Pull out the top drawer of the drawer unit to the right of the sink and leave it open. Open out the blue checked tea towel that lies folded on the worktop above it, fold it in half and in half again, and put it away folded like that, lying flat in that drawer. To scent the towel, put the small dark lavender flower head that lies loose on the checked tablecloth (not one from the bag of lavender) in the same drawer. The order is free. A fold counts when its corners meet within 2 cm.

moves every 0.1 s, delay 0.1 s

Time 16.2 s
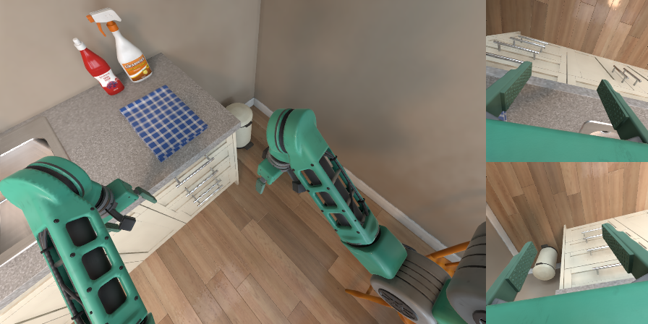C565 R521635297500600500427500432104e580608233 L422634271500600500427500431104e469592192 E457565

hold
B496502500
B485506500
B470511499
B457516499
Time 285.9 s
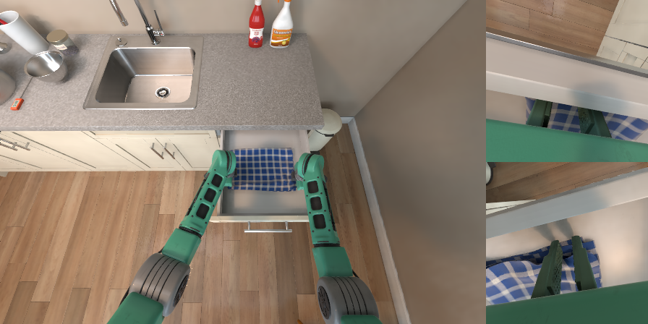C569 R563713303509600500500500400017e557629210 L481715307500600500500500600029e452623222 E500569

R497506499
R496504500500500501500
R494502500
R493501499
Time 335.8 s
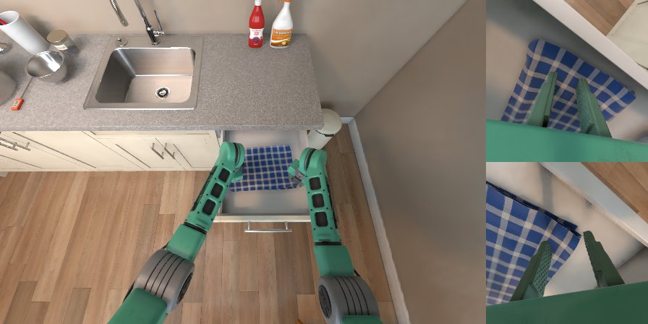C569 R560707303502600498575497434049e557628211 L488705310499600500466499594030e455621224 E500569

hold
R500500501500514501500
R499500500501530502500
R499499500501546503500
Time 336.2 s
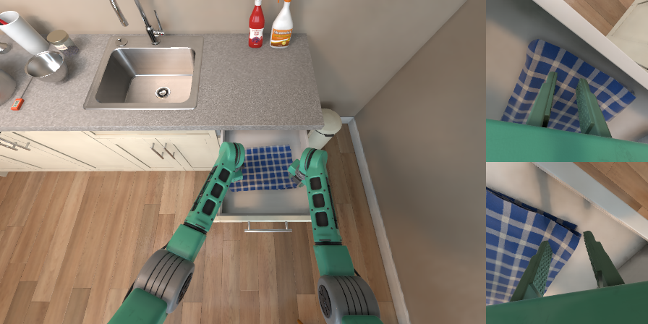C569 R559707303501600498561498421049e558628211 L488705310499600500466499594030e455621224 E500569

R499499499501555503500
R500499501502560504500
R500498501502560504500
R500499500502561504500
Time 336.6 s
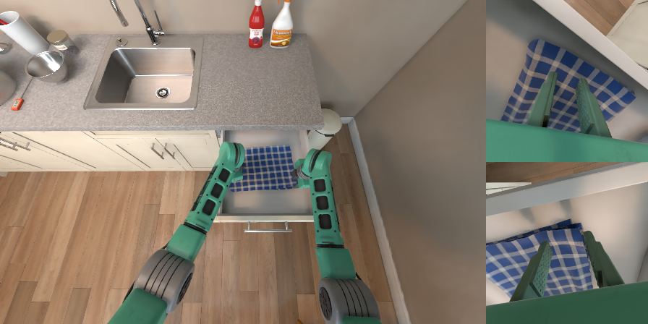C569 R559706303495600502485501401049e558629209 L488705310499600500466499594030e455621224 E500569

R500498502502560504500
R500499501501552504500
R501499501501540503500
R500499501501523502500
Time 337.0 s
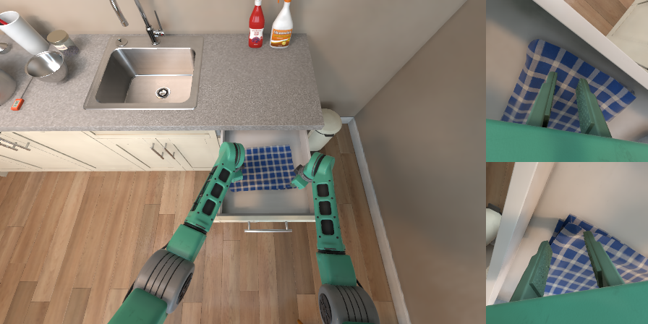C569 R559706304494600508423500436049e558631205 L488705310499600500466500594030e455621224 E500569

hold
R500500500500501500500
hold
hold
R499501504499508499503
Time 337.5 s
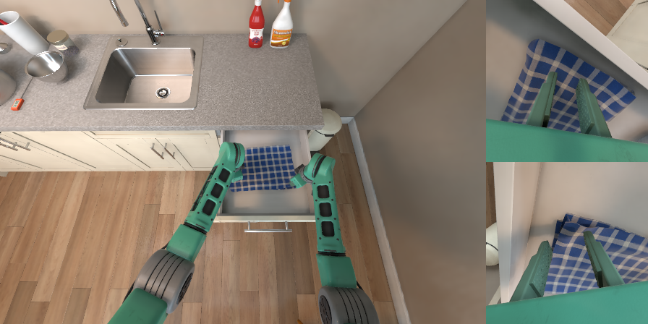C569 R559705304494599508418500442049e558631205 L488705310499600500466499594030e455621224 E500569

R498501507497515499500
R497502509497519499500
R497503508496519499500
R497505507496520499500
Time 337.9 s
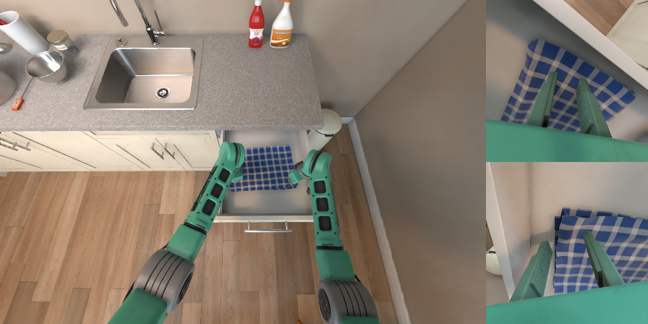C569 R558706307497600505407499463052e558630210 L488705310499600500466499594030e455621224 E500569

R497505509497520499500
R498507509497519499500
R498507508497517499500
R498504505498511499500
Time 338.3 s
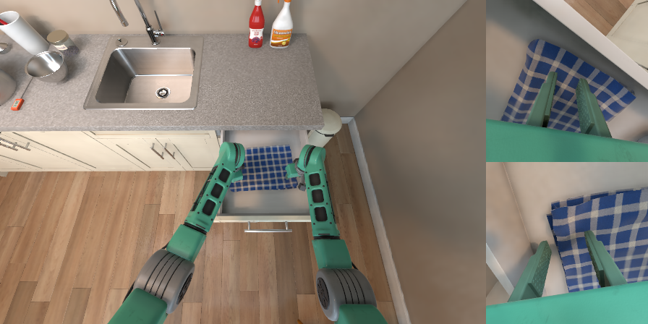C569 R557709310499600501401499489052e557628217 L488705310499600500466499594030e455621224 E500569

R499501502
hold
R500501499500500500500
R500500500
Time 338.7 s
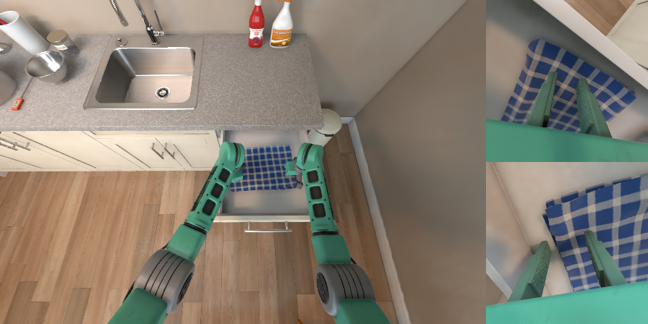C569 R557709311500600500400500493052e557628218 L488705310499600500466499594030e455621224 E500569

hold
R500503499500502501496
R500509499500505503500
R500512498500507504500
R499510498500507504500
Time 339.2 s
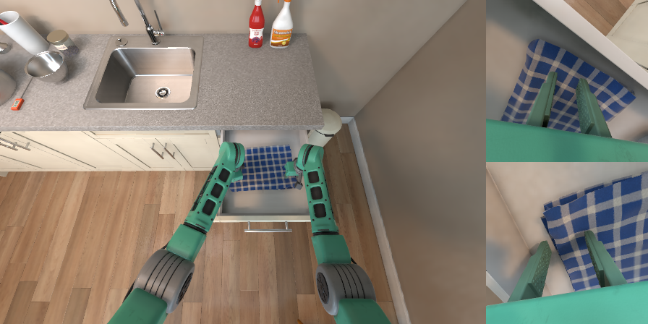C569 R557712310497600500400497499049e558628218 L488705310499600500466499594030e455621224 E500569

R498507499500505503500
R497505499
R498504500
R499503500
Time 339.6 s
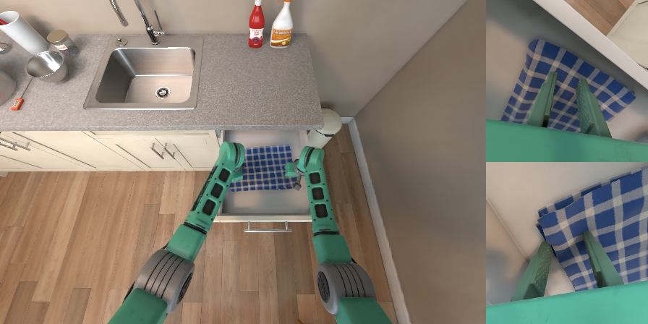C569 R556715310494600500400494503048e558628218 L488705310499600500466499594030e455621224 E500569

R500502500
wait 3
R500502500500500501500
R500502500500500501496
R500503500500500501500
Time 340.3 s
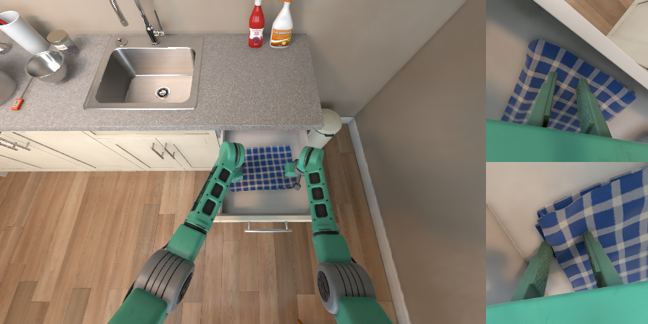C569 R556715310494600500400494503047e558628218 L488705310499600500466499594030e455621224 E500569

R501503499500500501492
R502503499
R502503499500500501493 L500500500
hold
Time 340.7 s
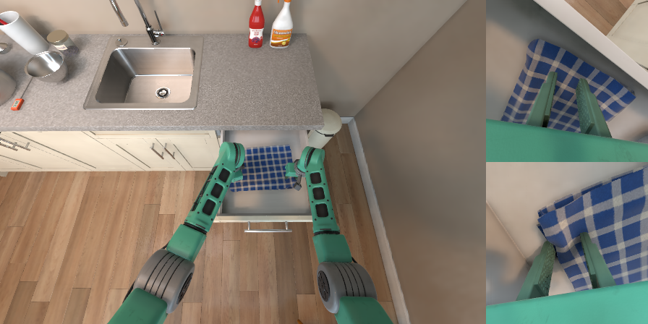C569 R557715310493600500400493503037e558628218 L488705310499600500466499594030e455621224 E500569

R502502499500500501497
R502503499
R502502499500500501500
hold
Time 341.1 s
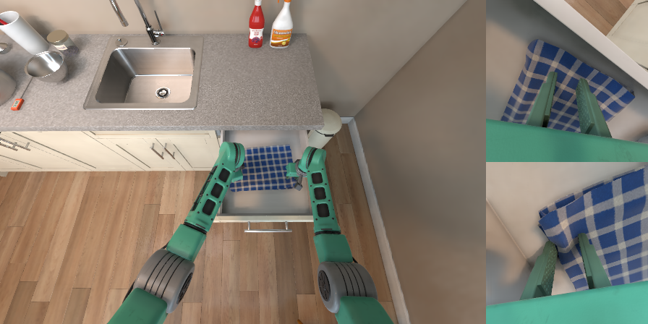C569 R557715310492600500400492503033e559628218 L488705310499600500466499594030e455621224 E500569

hold
hold
R501503499500500498500
R501503499500500496496
R501503499
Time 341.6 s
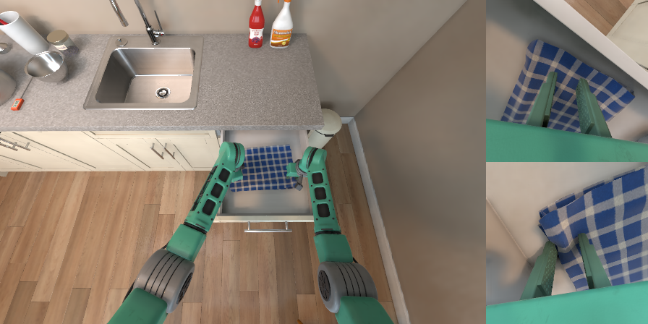C569 R558716310493600501400493503033e558628218 L488705310499600500466499594030e455621224 E500569

R501504499499500499491
R502504499
R503503498500500500500
hold
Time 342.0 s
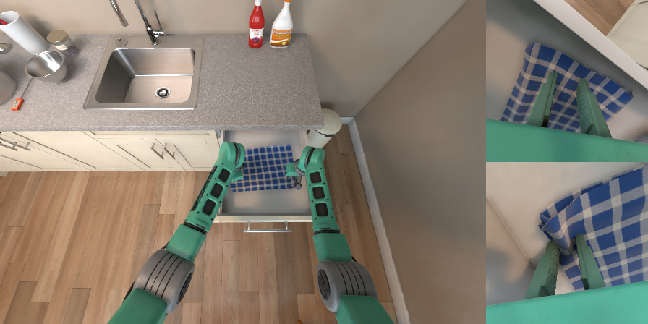C569 R558716311494600500400494503025e559628219 L488705310499600500466499594030e455621224 E500569

R501503498500500500500
hold
hold
hold
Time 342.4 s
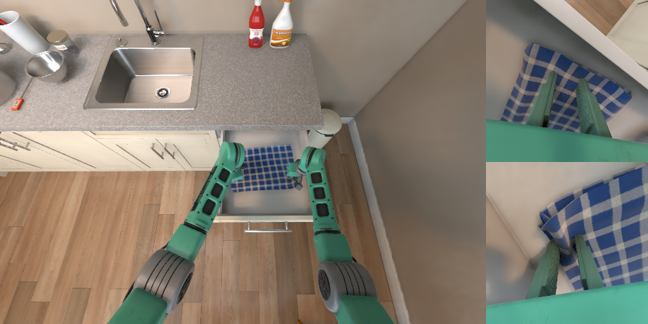C569 R558716310494600500400494504025e559628219 L488705310499600500466499594030e455621224 E500569

R501502498500501495500
R502500499499503490505
R502499499499502487500
R503498499499501486512
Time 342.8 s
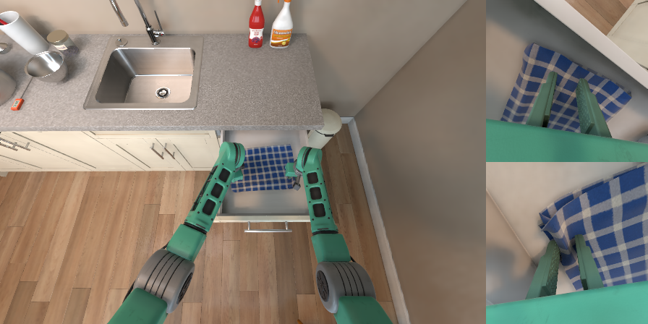C569 R559715310505600500400505506025e557628219 L488705310499600500466499594030e455621224 E500569

R504497499499499487500
R505497499499499489518
R505498499500499493500
R504500498
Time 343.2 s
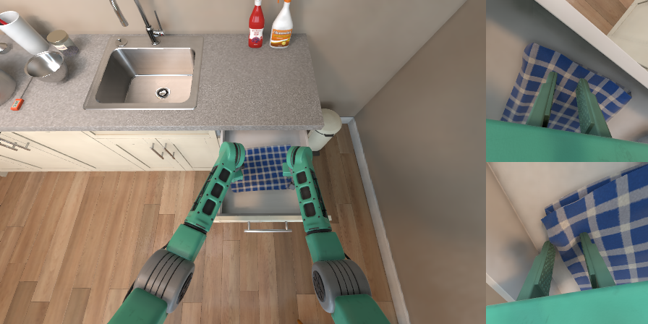C569 R561714310519598499402519505043e555628219 L488705310499600500466499594030e455621224 E500569

hold
R502502499499500499500
hold
hold
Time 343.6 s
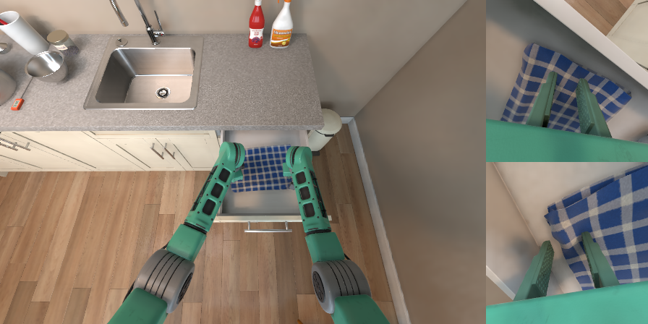C569 R561713310520598499402520504043e555628220 L488705310499600500466499594030e455621224 E500569

hold
R501499499500500501500
R501496499500500502500
R501492499500500505500
R499488500501500508500
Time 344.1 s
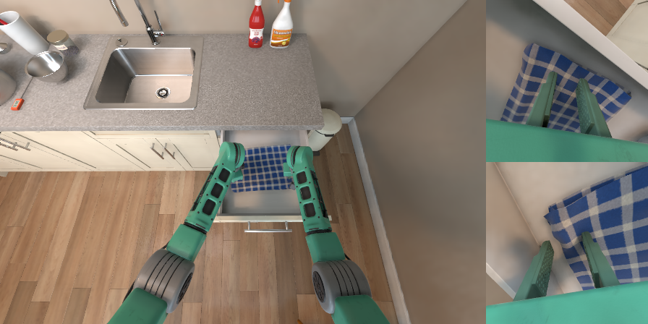C569 R562712310518598499402518504043e556628219 L488705310499600500466500594030e455621224 E500569

R499487500501500512500
R500488498501500514500
R500492499500500510500
hold
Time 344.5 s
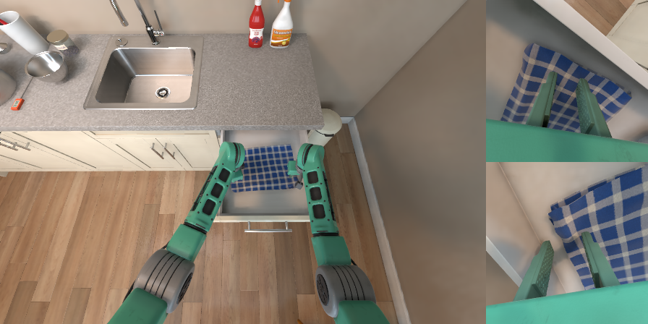C569 R561707310501600500400501504043e558628216 L488705310499600500466500594030e455621224 E500569

hold
hold
hold
hold
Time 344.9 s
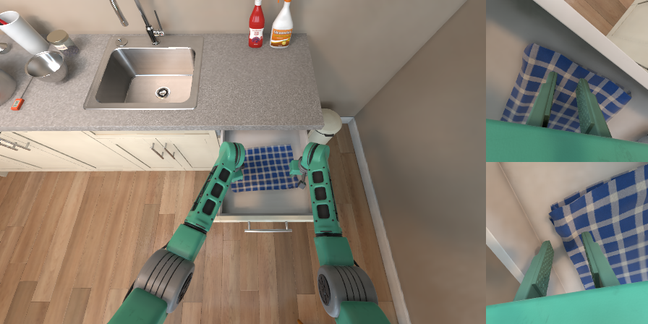C569 R561707310500600500400500504043e558628217 L488705310499600500466499594030e455621224 E500569

R500500497501486501500
R500499494502472501500
R500499491504460502500
R499498490504454502500
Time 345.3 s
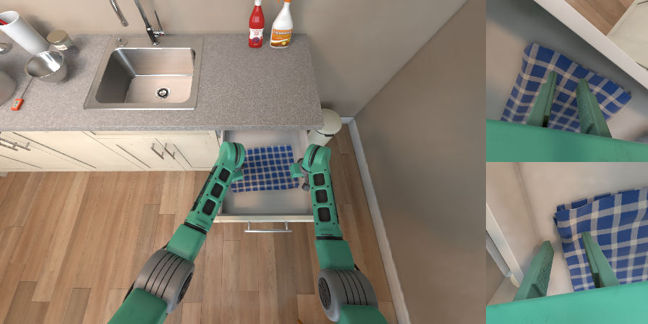C569 R561707308498600502404499472043e558629213 L488705310499600500466500594030e455621224 E500569

R499498489504451502500
R499498490504453502500
R500499491503462502500
R500498494502472502500
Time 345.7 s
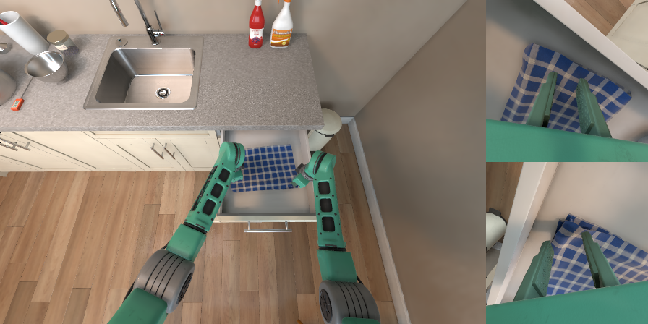C569 R561706304492600505439499421043e559631207 L488705310499600500466500594030e455621224 E500569

R500499497501485501500
R500500499501494500500
hold
hold
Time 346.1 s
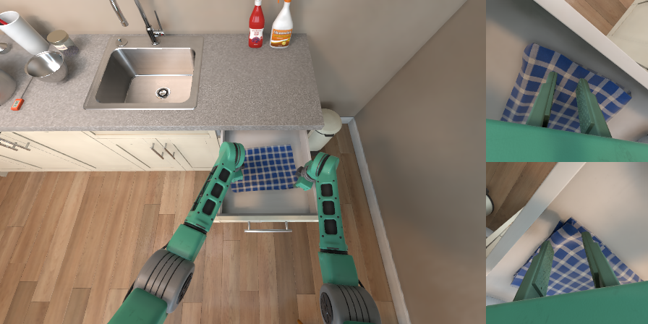C569 R561706303491599505451500413043e559631206 L488705310499600500466499594030e455621224 E500569

hold
R501500498499512498471
R502501494498525496500
R502503490498536495500
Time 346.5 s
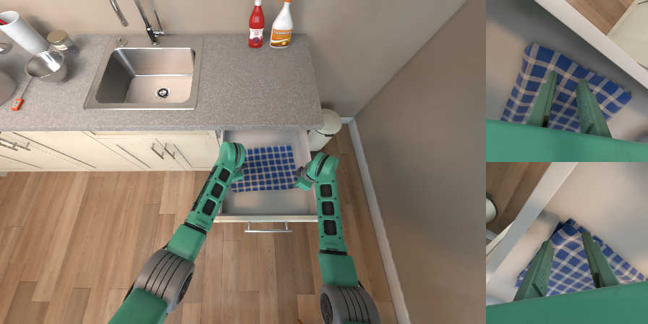C569 R561706302495600505437501422043e559631205 L488705310499600500466499594030e455621224 E500569

R503504488498541494500
R504507487498544493500
R504509487498543493500
R502509488498539494500
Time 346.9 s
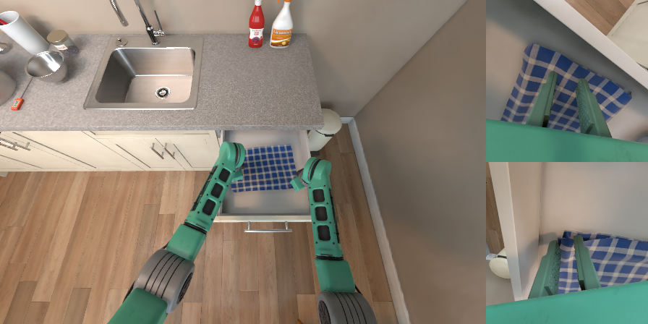C569 R563709297506600502405507470014e558632202 L488705310499600500466499594030e455621224 E500569

R502508491498532496500
R501510495499519498500
R501513497
R500513499
